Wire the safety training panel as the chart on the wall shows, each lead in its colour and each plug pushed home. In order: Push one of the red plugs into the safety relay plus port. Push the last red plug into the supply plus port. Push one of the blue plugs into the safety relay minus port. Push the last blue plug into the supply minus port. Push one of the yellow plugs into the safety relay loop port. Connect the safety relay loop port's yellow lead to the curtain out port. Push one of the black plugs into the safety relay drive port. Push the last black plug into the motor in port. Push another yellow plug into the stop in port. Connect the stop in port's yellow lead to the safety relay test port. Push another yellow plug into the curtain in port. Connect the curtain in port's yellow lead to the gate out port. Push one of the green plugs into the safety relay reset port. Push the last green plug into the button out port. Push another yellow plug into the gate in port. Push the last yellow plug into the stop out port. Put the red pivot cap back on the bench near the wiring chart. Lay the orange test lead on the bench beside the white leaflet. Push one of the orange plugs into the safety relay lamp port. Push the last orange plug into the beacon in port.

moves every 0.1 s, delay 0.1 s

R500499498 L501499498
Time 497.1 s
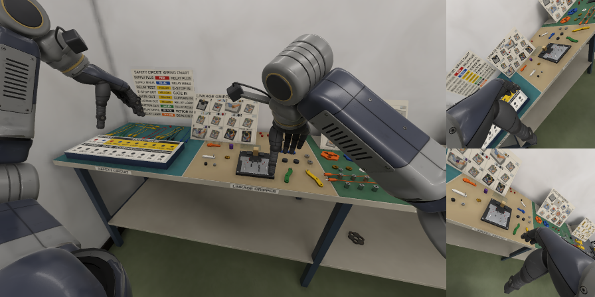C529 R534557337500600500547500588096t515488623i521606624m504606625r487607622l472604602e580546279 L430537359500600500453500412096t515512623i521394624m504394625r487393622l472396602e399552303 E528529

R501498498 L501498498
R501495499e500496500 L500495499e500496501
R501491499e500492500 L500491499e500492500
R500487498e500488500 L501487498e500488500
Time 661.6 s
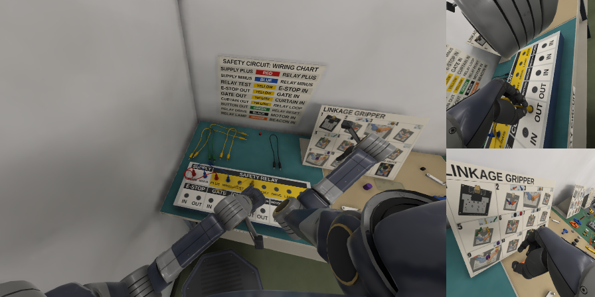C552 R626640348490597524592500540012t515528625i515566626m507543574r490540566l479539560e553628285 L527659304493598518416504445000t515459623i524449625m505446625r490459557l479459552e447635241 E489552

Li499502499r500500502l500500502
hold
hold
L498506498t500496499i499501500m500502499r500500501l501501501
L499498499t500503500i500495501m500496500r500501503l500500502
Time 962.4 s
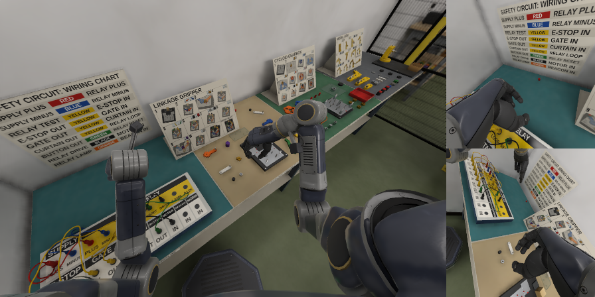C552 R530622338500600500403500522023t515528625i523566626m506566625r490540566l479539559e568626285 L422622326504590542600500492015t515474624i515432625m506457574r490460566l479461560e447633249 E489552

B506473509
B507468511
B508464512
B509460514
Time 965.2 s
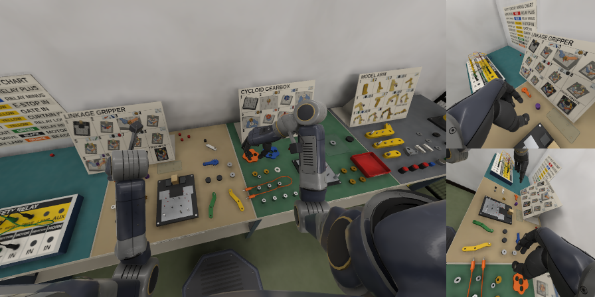C552 R529623338499600500403499522023t515528625i523566626m506566625r490540566l479539559e565626284 L422622326503591542600500492015t515474624i515432625m506457574r490460566l479461560e444633248 E489552

B506470510
B505475508
R499499498 B504481506
B503486505
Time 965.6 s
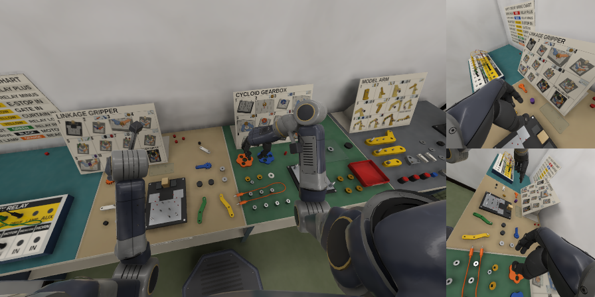C552 R529623338499600500403499522023t515528625i523566626m506566625r490540566l479539559e566626284 L422622326503591542600500492015t515474624i515432625m506457574r490460566l479461560e445633248 E489552

B502491503
hold
hold
hold
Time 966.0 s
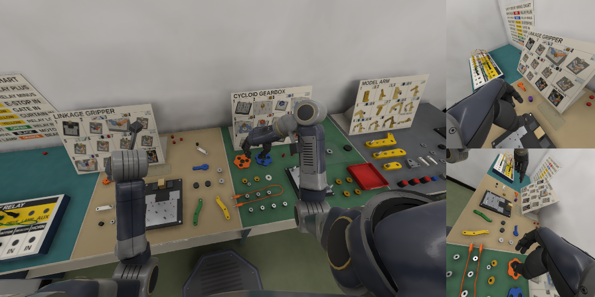C552 R529623338499600500403499522023t515528625i523566626m506566625r490540566l479539559e565626284 L422622326503591542600500492015t515474624i515432625m506457574r490460566l479461560e444633248 E489552

hold
hold
hold
Rt500498500i500502500m500500499
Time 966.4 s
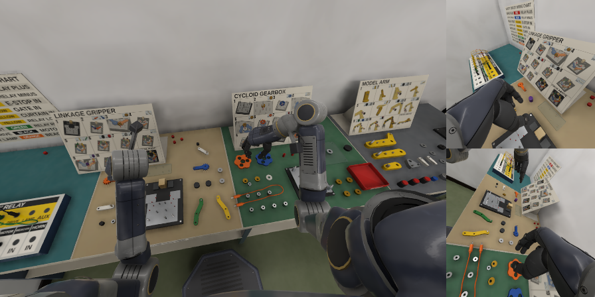C552 R530622338499600500403500522023t515528625i523566626m506566625r490540566l479539559e566626284 L422622326504591542600500492015t515474624i515432625m506457574r490460566l479461560e445633248 E489552

Rt499490502i499512502m499492494
Rt500479502i498526502m499479476
Rt500467499i496532499m500478461
Rt501473498i493526496m501487460
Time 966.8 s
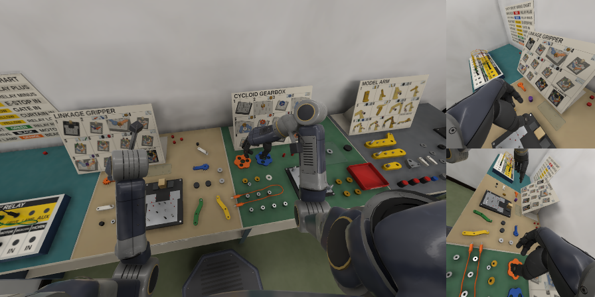C552 R530622338499600500403500522039t515513627i522586628m505550609r490540566l479539559e566626284 L422622326504591542600500492015t515474624i515432625m506457574r490460566l479461560e445633248 E489552

Rt500483497m501498478
Rt500491498i496506498m500499491
Rm500501495
hold
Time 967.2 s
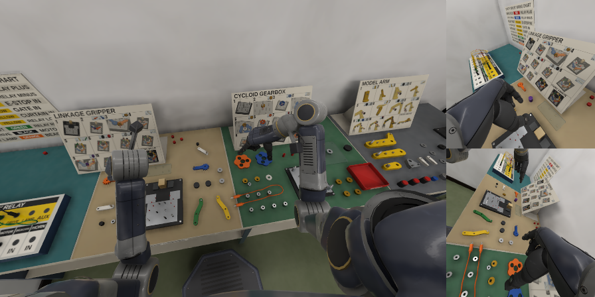C552 R530622338499600500403500522068t515491624i516605624m506543578r490540566l479539559e566626284 L422622326504591542600500492015t515474624i515432625m506457574r490460566l479461560e445633248 E489552

R506497497t500512501i500492501
R517492494500501500500t500516500i500488501e516496499
R529488491t500514498i500488500e529493496
R539487489500501500500t500510493i500493498e537489492
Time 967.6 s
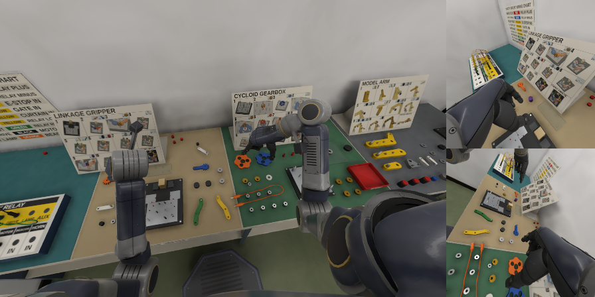C552 R535620337500600500403500523052t515502624i515594626m506544574r490540566l479539559e573624283 L422622326504591542600500492015t515474624i515432625m506457574r490460566l479461560e445633248 E489552

R544489487t501511486i500490488e541488487
R546493487t501510485i501488482e539488482
R544503487500501500500t501511489i501490485e533490475
R539517488t501511495i501491493e525495467
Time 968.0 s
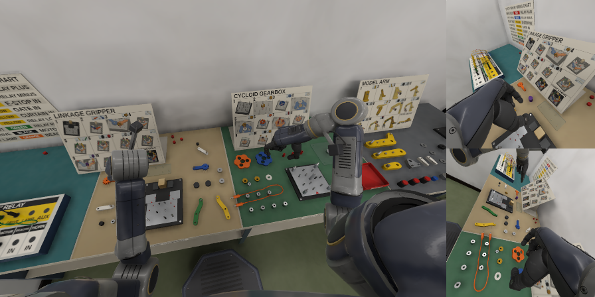C552 R554617332500600500403499524031t517515609i516579611m506544574r490540566l479539559e589620274 L422622326504591542600500491015t515474624i515432625m506457574r490460566l479461560e445633248 E489552

R532530490t501510499i501489499e511502467
R523539493t501510500i501488500e495510472
R514545495i500495500e484514478
R508547497i501495500e480514481
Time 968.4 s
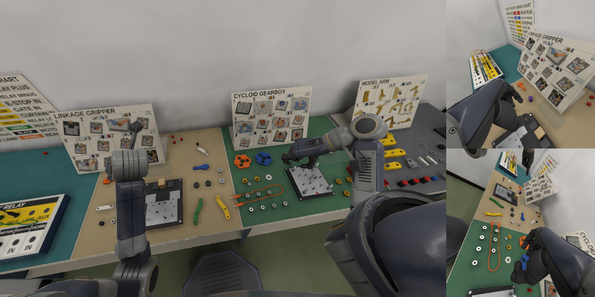C552 R567632328499600500403499525012t517528607i517567608m506544574r490540566l479539559e588623261 L422622326504591542600500492015t515474624i515432625m506457574r490460566l479461560e445633248 E489552

R505547498t500500499i500499500e480513484
R503548497t499495499i501496499m500500499r500500499e480512487
R502546497t500498500i500498500m500500501r499500500e482510489
R501542498t500500499i500498499m500500501e485507492
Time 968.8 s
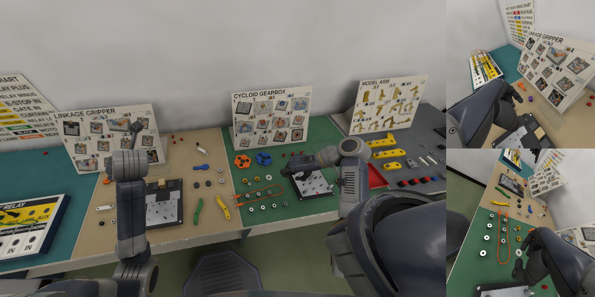C552 R570654327499600500403499525011t517528606i518564608m506544574r490540566l479539559e580629255 L422622326504591542600500492015t515474624i515432625m506457574r490460566l479461560e445633248 E489552

R500536499t500504499i500497499m500500499r500500499l500500499
R499529499t500501500i500499500m501500500r501500500l500499500
R500521499t500502500i500497499m500500499r500500499
R500515499t500501501i500501501m500500501r500500501l500500501
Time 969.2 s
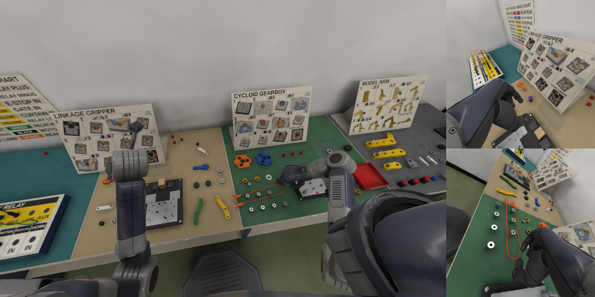C552 R570669327499600500403499525008t517530606i518562607m507543574r490540566l479539559e575630253 L422622326504591542600500492015t515474624i515432625m506457574r490460566l479461560e445633248 E489552

R500509499t500502500i500499500r499500500
Ri500501500r500500501
Ri500501500
hold
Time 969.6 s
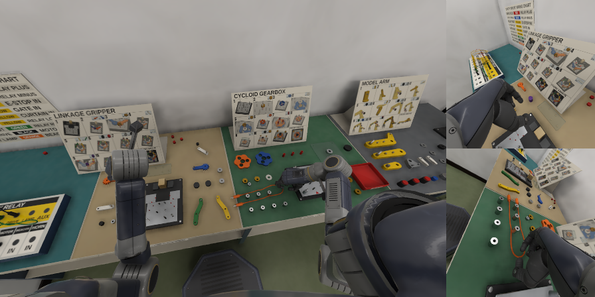C552 R570672327500600500403500525006t517532606i518563608m506543574r490540566l479539560e575631253 L422622326504591542600500492015t515474624i515432625m506457574r490460566l479461560e445633248 E489552

hold
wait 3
R497506499500504500500
R495512499500507500500
R497513499500505499500
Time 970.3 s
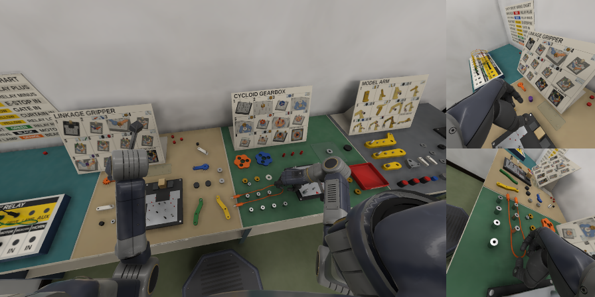C552 R569674327499600500404499529006t517532606i518563608m506544574r490540566l479539560e573631252 L422622326503591542600500492015t515474624i515432625m506457574r490460566l479461560e445633248 E489552

R499511499
R500508499
R499506499
hold
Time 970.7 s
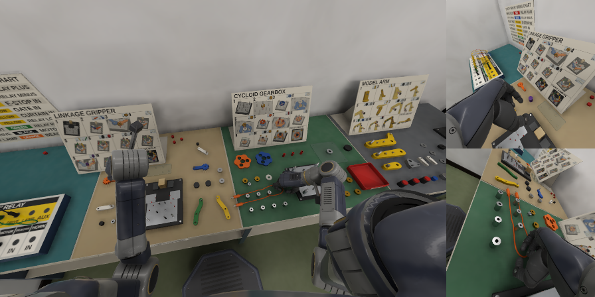C552 R569679327500600500405500531006t517532606i518562607m506544574r490540566l479539560e570632252 L422622326504591542600500492015t515474624i515432625m506457574r490460566l479461560e445633248 E489552

R500501499
Rt500504501i500497501
Ri500496501
Rt500504500
Ri500496501
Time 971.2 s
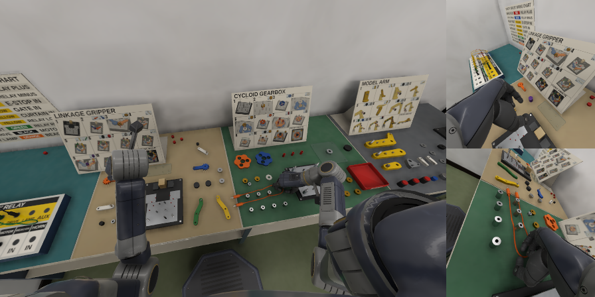C552 R569679328500600500405500531002t517535606i518560607m506543574r490540566l479539560e570632252 L422622326504590542600500492015t515474624i515432625m506457574r490460566l479461560e445633248 E489552

Ri500496501
Rt500501500i500496500
Rt500502500i500495500
Rt500503500
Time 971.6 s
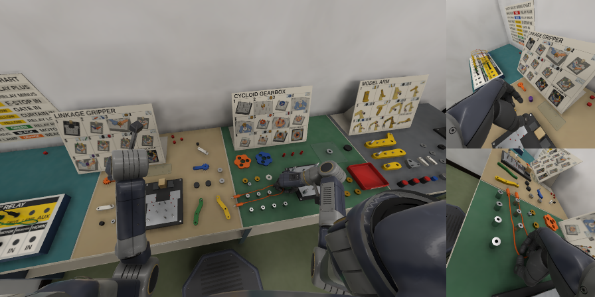C552 R569679328500600500405500531000t517537606i519556608m506543574r490540566l479539560e570632252 L422622326504591542600500492015t515474624i515432625m506457574r490460566l479461560e445633248 E489552

Ri500496500
Rt500504500i500496500
Rt500504500
hold
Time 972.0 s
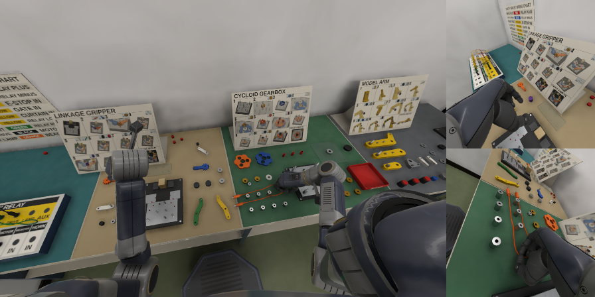C552 R569679328500600500405500531000t517539607i519552608m506543574r490540566l479539560e570632252 L422622326504590542600500492015t515474624i515432625m506457574r490460566l479461560e445633248 E489552

Rt500502498i500499499
Rt501504497i501496498m500500498r500500498l500500498
Rt501506496i501494497m500500497r500500497l501500497
Rt501507496i501493497m500500497r500500497
Rm500500497r500500497l501501497
Rm500500497r500500497
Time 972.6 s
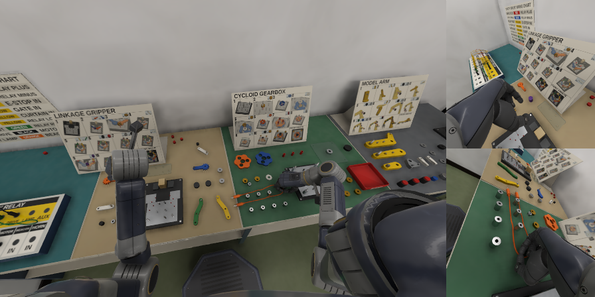C552 R569679328500600500405500531000t518539607i519552607m506544572r490540564l479539557e570632252 L422622326504591542600500492015t515474624i515432625m506457574r490460566l479461560e445633248 E489552

Rm500500497r500500497l500500498
Rm500500497r500500497l500500498
Rm500500497l500500498
Rm500500497r500501497l500501498
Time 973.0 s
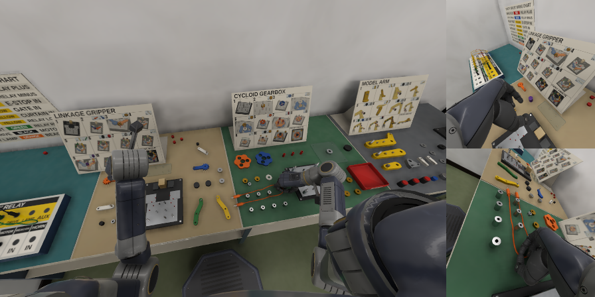C552 R569679328500600500405500531000t518539607i519552607m507544567r490540560l479540554e570632252 L422622326504591542600500492015t515474624i515432625m506457574r490460566l479461560e445633248 E489552

Rm500500497l500501498
Rm500500497l500501498
R500500498m500501498r500501499
R500493498l500501499
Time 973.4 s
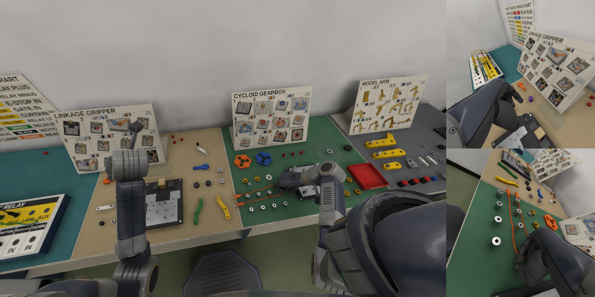C552 R569679328500600500405500531000t518539607i519552607m507544564r490541557l478541552e570632252 L422622326504591542600500492015t515474624i515432625m506457574r490460566l479461560e445633248 E489552

R499484498r499501499
R495474497r499501499
R491468495
R486466494r500501499e501499499
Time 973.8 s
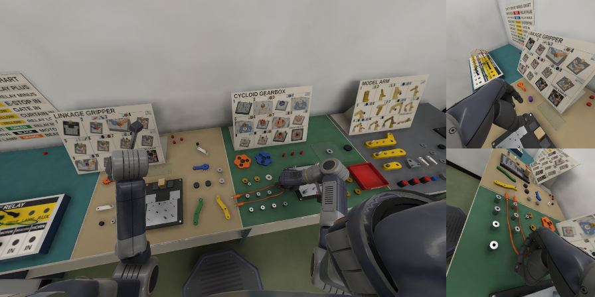C552 R568673327500600500405500531000t518539607i519552608m507545563r490542556l478542551e570632251 L422622326503591542600500492015t515474624i515432625m506457574r490460566l479461560e445633248 E489552

R483467495
R480468494
R476470493
R474472494
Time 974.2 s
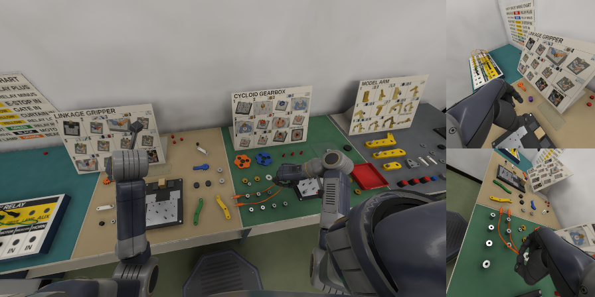C552 R559656324500600500405500531000t518539607i519552608m507545563r490543556l478542551e568633251 L422622326503591542600500492015t515474624i515432625m506457574r490460566l479461560e445633248 E489552

R473474494
R472475493
R471475493
R471475493
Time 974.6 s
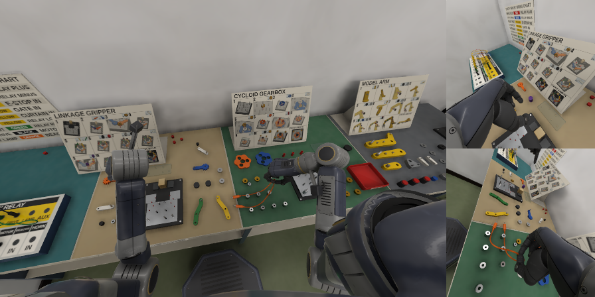C552 R549646322501600500405500531000t518539607i519552608m507545563r490543556l478542551e568633253 L422622326504591542600500492015t515474624i515432625m506457574r490460566l479461560e445633248 E489552

R471476493e510497509
R471477493
R471476493
R471475494
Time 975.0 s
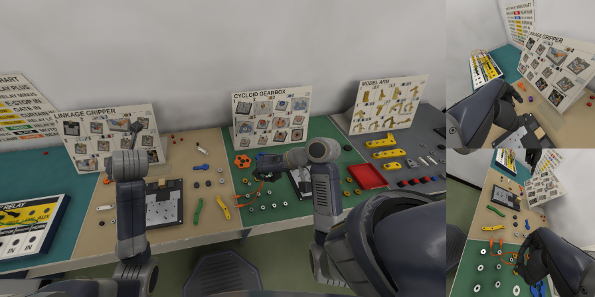C552 R534634319501600500405501531000t518539607i519552608m507545563r490543556l478542551e573631259 L422622326504591542600500492015t515474624i515432625m506457574r490460566l479461560e445633248 E489552

R472475494
R473474494
R475472494e515485536
R478469495e521477541
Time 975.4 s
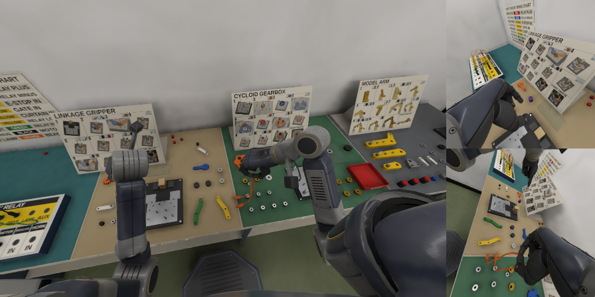C552 R522622317501600500405501531000t518539607i519552608m507545563r490543556l478542551e579626273 L422622326503591542600500492015t515474624i515432625m506457574r490460566l479461560e445633248 E489552

R481467495e521471544
R485466496e519465543
R488464497e520459541
R492464497e517457537
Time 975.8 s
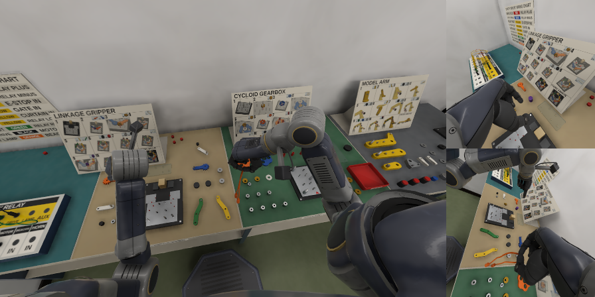C552 R515609316501600500405500531000t518539607i519552608m507545563r490543556l478542551e586615288 L422622326503591542600500492015t515474624i515432625m506457574r490460566l479461560e445633248 E489552

R495465497e509463531
R497469498e507467523
R499474499e508469516
R500477500501500501500e506476511
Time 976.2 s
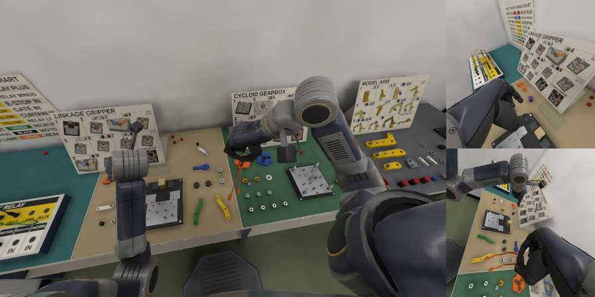C552 R512594315500600500405500531000t518539607i519552608m507545563r490543556l478542551e592597302 L422622326504591542600500492015t515474624i515432625m506457574r490460566l479461560e445633248 E489552

R500476500503500503500e503482508
R499473505506500504500
R498472510507500504500
R497474514508500504500
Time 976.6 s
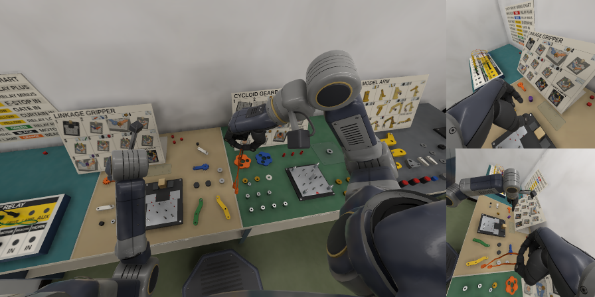C552 R512581317496600507405494531000t518539607i519552608m507545563r490543556l478542551e593585308 L422622326503590542600500492015t515474624i515432625m506457574r490460566l479461560e445633248 E489552

R496478516508500504500
R497484514509501505500
R499490510509500505500
R500495504506500503500
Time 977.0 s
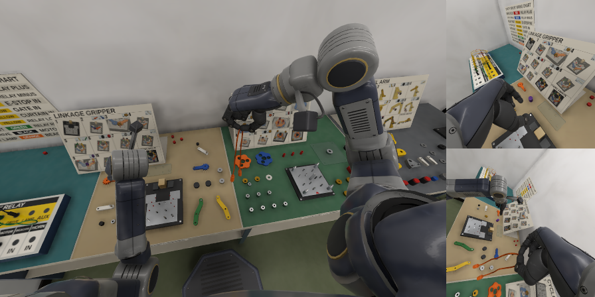C552 R510573324489597519406483530000t518539607i519552608m507545563r490543556l478542551e593584309 L422622326504591542600500492015t515474624i515432625m506457574r490460566l479461560e445633248 E489552

R500499500
R499500499
hold
hold
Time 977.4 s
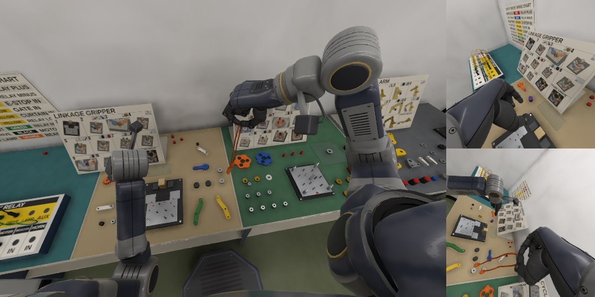C552 R510572326487597523406481530000t518539607i519552608m507545563r490543556l478542551e593584309 L422622326504591542600500492015t515474624i515432625m506457574r490460566l479461560e445633248 E489552

hold
hold
B500501500
B500504500
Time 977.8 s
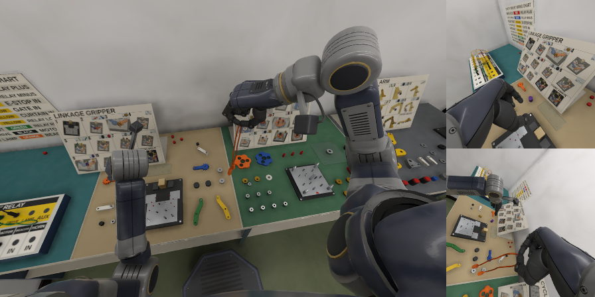C552 R510572326488597523406481530000t518539607i519552608m507545563r490543556l478542551e593584308 L422622326504591542600500492015t515474624i515432625m506457574r490460566l479461560e445633248 E489552

B501510501
B502517502
B502524502
B502530503
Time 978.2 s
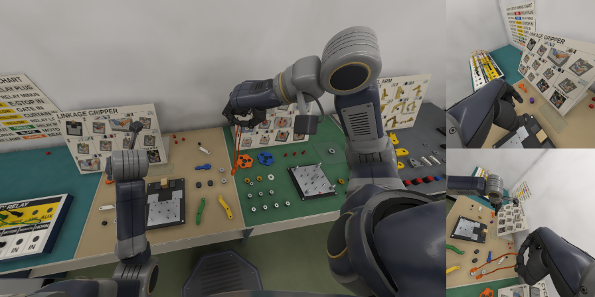C552 R510572326487597523406481530000t518539607i519552608m507545563r490543556l478542551e589584308 L421622326503591542600500492015t515474624i515432625m506457574r490460566l479461560e442633248 E489552

B503536504
B503541504
B504546504
B504551504
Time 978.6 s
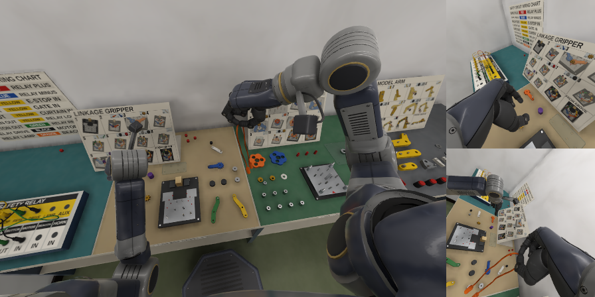C552 R510572325487597523406481529000t518539607i519552608m507545563r490543556l478542551e589584308 L422622326503591542600500492015t515474624i515432625m506457574r490460566l479461560e442633248 E489552

B504555505
B504559506
B505562506
B505565506
